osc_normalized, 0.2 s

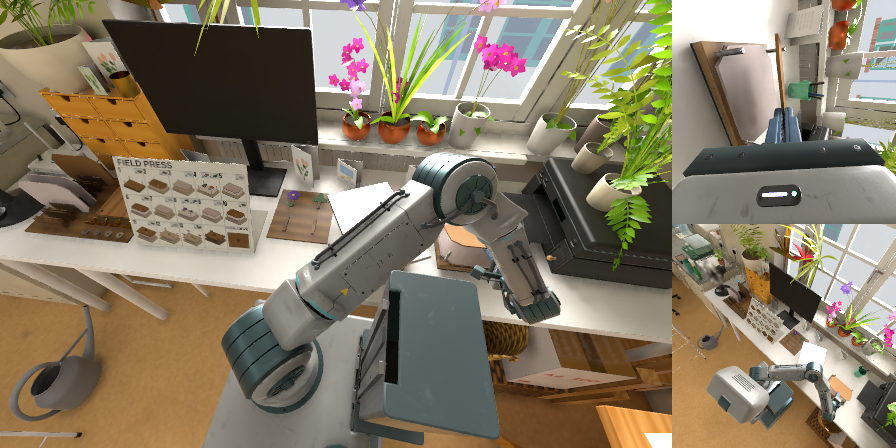R -427 -387 144, 4 -89 -45, 2 -45 89, 3. Base. Head -80 53. Camera -64 77 775, 10 -60 -79, -99 -17 0

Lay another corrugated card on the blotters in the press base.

[-0.007, 0.005, -0.011, -0.016, 0.002, -0.009, 1.00, 0.000, 0.000, 0.000, 0.000, 0.000]
